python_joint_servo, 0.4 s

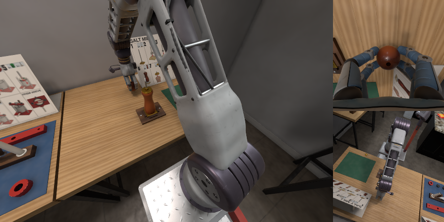R joints -6 37 90 0 53 7, 908 70 61, 0 0 -100, 100 0 0, 39, tips 19 -28 146, 18 28 146, -18 27 146, -18 -27 146. Torso joints 355. Camera 299 153 483, 57 -31 -76, -48 -88 0
arm.servo_j([-0.113, 0.650, 1.572, 0.003, 0.924, 0.114])
arm.gripper.move(0.039)
arm.move_thumb(0.019, -0.028, 0.146)
arm.move_index(0.018, 0.028, 0.146)
arm.move_middle(-0.018, 0.027, 0.146)
arm.move_ring(-0.018, -0.027, 0.146)
torso.move(0.355)

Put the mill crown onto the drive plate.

arm.servo_j([-0.113, 0.563, 1.577, 0.003, 1.006, 0.114])
arm.gripper.move(0.025)
arm.move_thumb(0.018, -0.020, 0.144)
arm.move_index(0.018, 0.016, 0.143)
arm.move_middle(-0.018, 0.016, 0.143)
arm.move_ring(-0.018, -0.017, 0.143)
